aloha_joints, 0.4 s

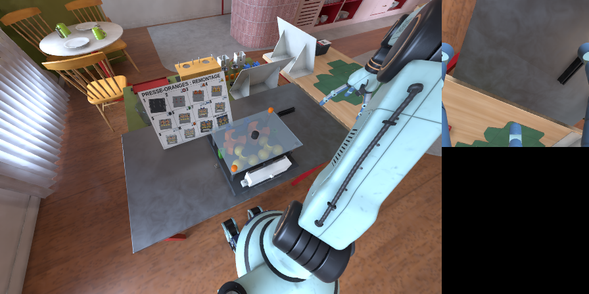R joints 59 28 77 8 70 -62, 287 -478 1060, 0 -1 -100, 100 1 0, 142, tips 0 -82 147, 71 41 146, -71 41 147. Torso joints 254. Base. Camera 38 183 1488, 49 -21 -85, -38 -92 0
[1.037, 0.484, 1.349, 0.138, 1.222, -1.087, 1.00, 0.000, -0.082, 0.147, 0.071, 0.041, 0.146, -0.071, 0.041, 0.147, 0.254, 0.000, 0.000, 0.000]

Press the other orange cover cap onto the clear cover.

done
